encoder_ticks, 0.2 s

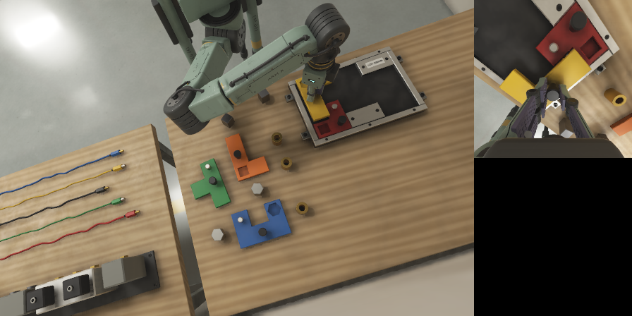R joints 40 106 -60 120 120 -106 50, 546 148 75, 0 0 -100, 63 -78 0, 20. Torso joints 519. Base. Camera 875 -111 769, -33 -3 -94, 38 91 -16
2498,3256,1362,3411,3410,845,2613,20,519,0,0,2048

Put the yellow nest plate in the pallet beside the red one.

2506,3254,1349,3423,3403,859,2616,0,520,0,0,2048
